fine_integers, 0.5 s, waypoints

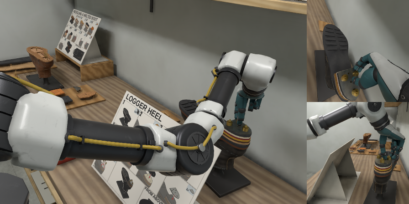R 522 -625 238, -1 -1 -100, 99 -15 0, 20, tips 15 29 124, 24 64 125, 7 64 125, -10 40 62, -21 39 55. Base. Camera -270 -427 658, 89 9 -44, 12 -99 4
52156,-62530,23774,23858,20421,-138,2022,1479,2907,12443,2372,6409,12519,654,6448,12530,-1012,4031,6226,-2123,3929,5527,0,0,0

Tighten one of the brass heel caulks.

52356,-62512,23703,20087,24168,66,1949,1425,2880,12447,2376,6397,12524,653,6412,12524,-1008,4025,6554,-2123,3929,5927,15,38,-9
